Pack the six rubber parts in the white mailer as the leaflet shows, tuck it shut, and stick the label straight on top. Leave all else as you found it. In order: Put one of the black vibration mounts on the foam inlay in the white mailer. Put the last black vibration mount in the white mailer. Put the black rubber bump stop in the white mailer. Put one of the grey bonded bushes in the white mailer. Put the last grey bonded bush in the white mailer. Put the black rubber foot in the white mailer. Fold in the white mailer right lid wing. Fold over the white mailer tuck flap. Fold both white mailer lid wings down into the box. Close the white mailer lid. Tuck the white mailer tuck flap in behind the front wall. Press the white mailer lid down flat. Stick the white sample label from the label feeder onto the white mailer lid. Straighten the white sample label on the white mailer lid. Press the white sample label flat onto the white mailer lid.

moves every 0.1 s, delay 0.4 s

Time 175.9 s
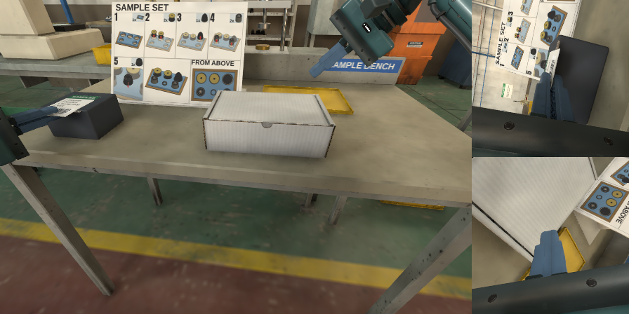C536 R542531371443576532434435538000e595530295 L405546360545503589500600497000e368554237 E507536

hold
hold
hold
hold
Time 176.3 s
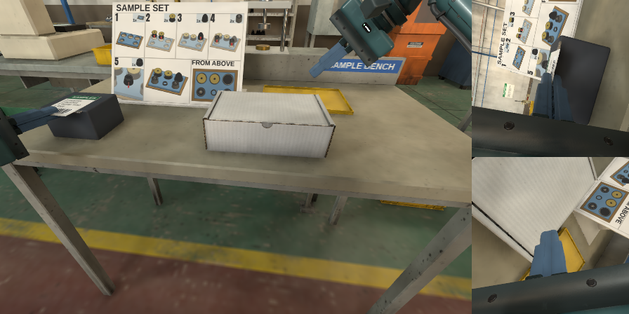C536 R542531371443576532434435537000e595530295 L405547360545503589500600496000e368554237 E507536

L499502498
L499502495
L498502493
L498502491
L498501491
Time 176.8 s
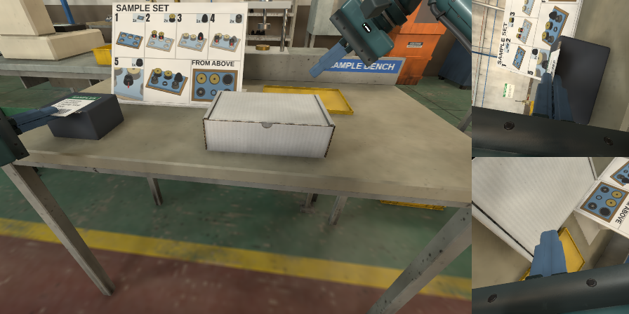C536 R542531371443576532434435537000e595530295 L405547360545503589500600497000e368554237 E507536

L499501494
L499501494
L498501494
L499501493
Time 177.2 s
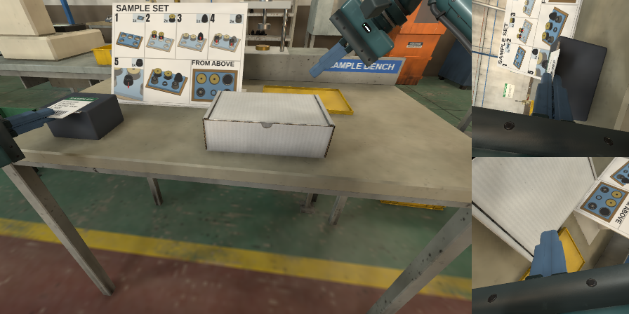C536 R542531371443576532434435537000e595530295 L405547358545503589501600497000e368555235 E507536

L498501491
L498501489
L498502489
L498501493
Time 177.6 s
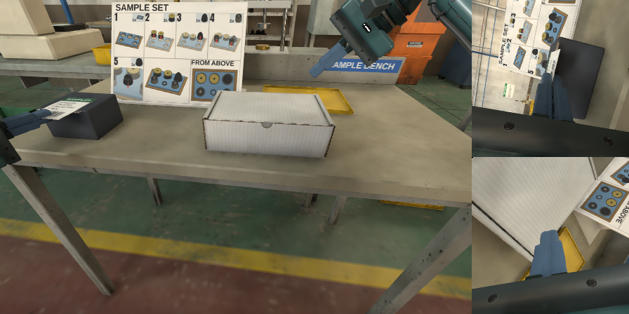C536 R542531371443576532434435538000e595530295 L404547356545503589500600497000e368555233 E507536

hold
hold
hold
hold
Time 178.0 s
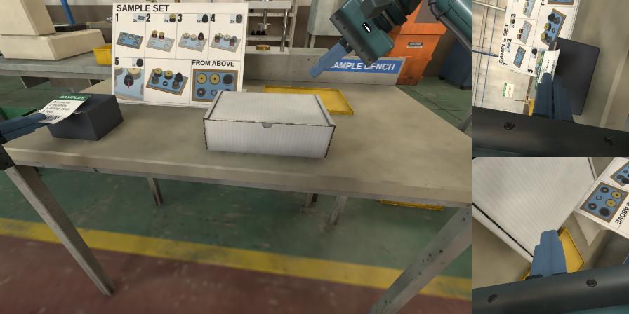C536 R542531371443576532434435537000e595530295 L404547353545503589500600496000e369557230 E507536

hold
L501500501
hold
hold
hold
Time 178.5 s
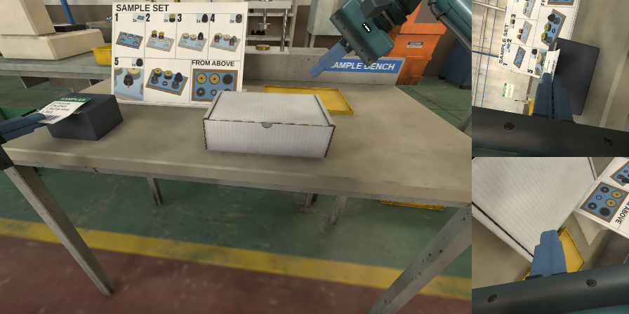C536 R542531371443576532434435537000e595530295 L404547353545503589501600496000e369556230 E507536

L500494500499500500500
L500487499498501501500
L505481500496501501500
L510477501495501501500
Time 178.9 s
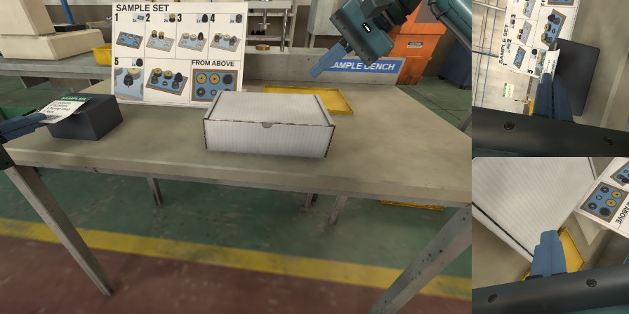C536 R542531371443576532434435537000e595530295 L404547353545503589501600496000e369556230 E507536

L519478503496500501500
L525480505497500501500
L529481505497500500500
L530483505496500500500
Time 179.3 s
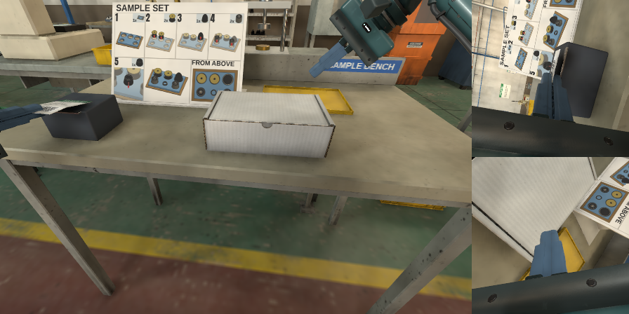C536 R542531371443576532434435537000e595530295 L406540353546508588499600491000e368549232 E507536

L531487504497500500500
L533491504498500500500
L535495504498500500500
L536497504498500500500
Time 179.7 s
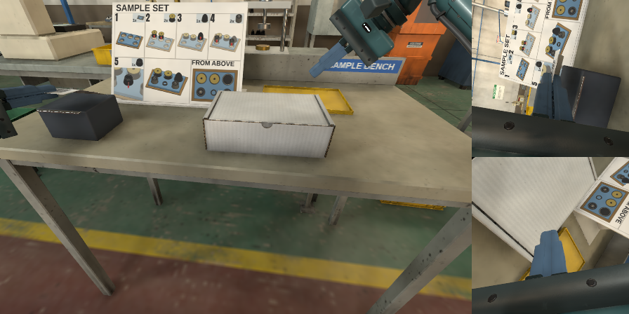C536 R542531371443576532434435537000e595530295 L417532355546513588498599486000e367541237 E507536

L536498503
L536498502499500500500
L536499503498500500500
L537499503498500500500
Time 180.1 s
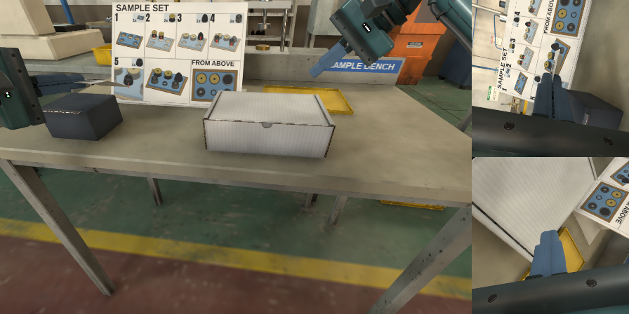C536 R542531371443576532434435537000e595530295 L434529357546517587498598483000e367540247 E507536

L536498503
Re500500500 L535498503499500500500e511498535
L533499503498500500500
L531499502
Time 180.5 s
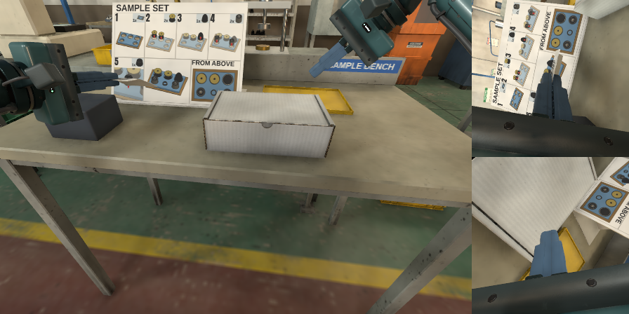C536 R542531371443576532434435537000e595530295 L447529358546518587497598481000e369541261 E507536

L525500502499500500500
L518499501499500500500
L510499500
L503499500
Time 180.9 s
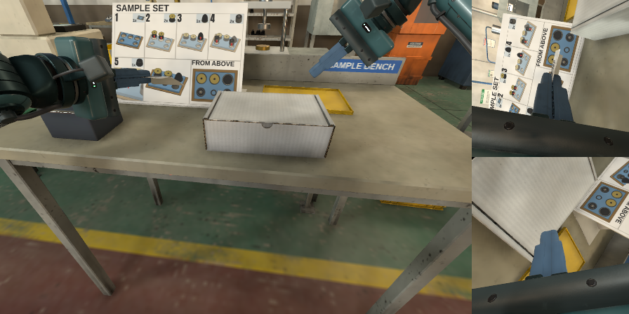C536 R542531371443576532434435537000e595530295 L461528360546520586497598479000e374540275 E507536

hold
hold
hold
R500501500 L506500500
